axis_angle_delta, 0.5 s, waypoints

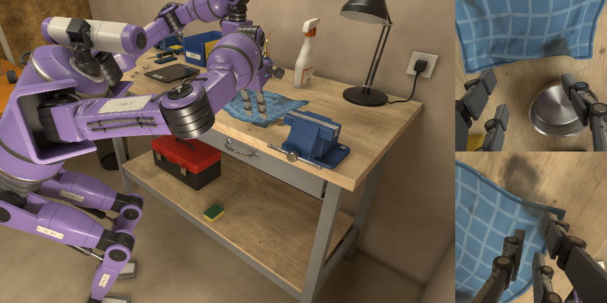R 673 11 953, 18 20 -96, -54 -80 -27, 18. L 615 250 1025, -2 2 -100, -67 -74 0, 78. Camera 516 -917 1397, 5 83 -55, 100 -6 0

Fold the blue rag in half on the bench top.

right position: 0.8 -0.3 1.5; rotation: -0.23 -0.09 0.97 21.4; gripper: 2.1
left position: -3.4 -5.1 -2.9; rotation: -0.31 -0.18 -0.93 2.5; gripper: 5.9
